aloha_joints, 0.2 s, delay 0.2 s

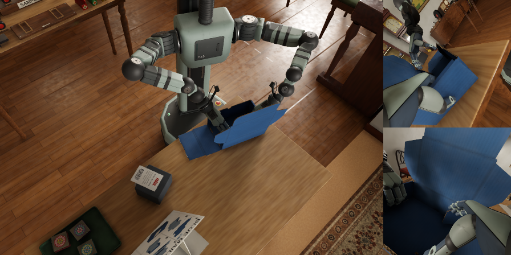R joints 118 38 58 125 30 22 -9, 465 -24 857, -5 50 -86, 99 14 3, 81, tips 13 -13 101, 17 94 101, 3 95 102, -11 97 98. L joints 94 59 84 110 50 -20 -114, 444 157 808, 1 -6 -100, -14 99 -6, 3, tips 13 -35 102, 17 -50 104, 3 -51 104, -10 -52 100. Torso joints 604. Base. Camera 1161 -399 2017, -52 16 -84, 28 96 1
[1.645, 1.026, 1.468, 1.913, 0.881, -0.356, -1.990, 0.04, 0.013, -0.035, 0.102, 0.017, -0.050, 0.104, 0.003, -0.051, 0.104, -0.010, -0.052, 0.100, 2.058, 0.667, 1.020, 2.190, 0.530, 0.378, -0.157, 1.00, 0.013, -0.013, 0.101, 0.017, 0.094, 0.101, 0.003, 0.095, 0.102, -0.011, 0.097, 0.098, 0.604, 0.000, 0.000, 0.000]

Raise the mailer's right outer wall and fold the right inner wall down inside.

[1.636, 1.024, 1.462, 1.909, 0.878, -0.347, -1.991, 0.00, 0.017, -0.062, 0.087, 0.017, -0.031, 0.095, 0.004, -0.041, 0.099, -0.009, -0.045, 0.097, 2.122, 0.994, 0.972, 2.262, 0.381, 0.231, -0.564, 1.00, 0.013, -0.017, 0.099, 0.017, 0.096, 0.100, 0.003, 0.096, 0.102, -0.011, 0.097, 0.098, 0.604, 0.000, 0.000, 0.000]
